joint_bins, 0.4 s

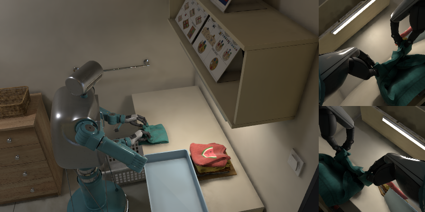R joints 68 25 -121 124 -45 -98 106, 424 -25 64, 74 21 -64, 62 17 76, 1, tips 16 42 123, 22 58 125, 4 57 125. L joints 0 36 -46 131 -61 -43 76, 425 108 66, 74 -19 -65, -63 16 -76, 2, tips 17 -42 122, 22 -59 125, 5 -59 125. Torso joints 265. Base. Camera 232 -1427 1378, 16 79 -60, 98 -22 -3

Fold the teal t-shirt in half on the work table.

113 130 131 119 110 132 127 0 128 128 128 128 128 128 128 128 128 117 125 132 115 91 139 160 1 128 128 128 128 128 128 128 128 128 128 128 128 128
